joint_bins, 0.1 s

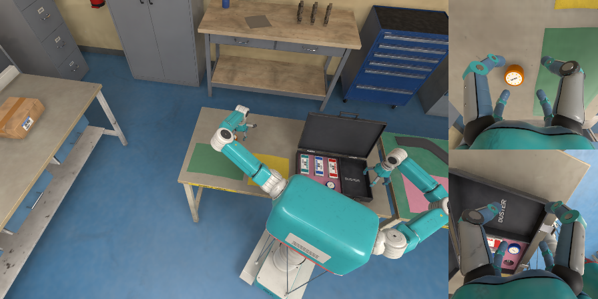R joints 86 54 -62 105 97 -99 -106, 449 -180 151, 0 0 -100, -100 8 0, 90, tips 0 -52 123, 52 0 123, 0 52 123, -52 0 123. L joints 47 111 -59 94 -70 74 -116, 345 623 98, 0 0 -100, -38 -92 0, 77, tips 0 45 123, 45 0 123, 0 -45 123, -45 0 123. Torso joints 357. Base. Camera -564 162 1360, 49 31 -82, 54 -84 1

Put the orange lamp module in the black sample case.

128 128 128 128 128 128 128 182 128 128 128 128 128 128 128 128 128 128 128 128 126 125 127 117 129 128 119 155 128 128 128 128 128 128 128 128 128 128 128 128 128 128 128 128
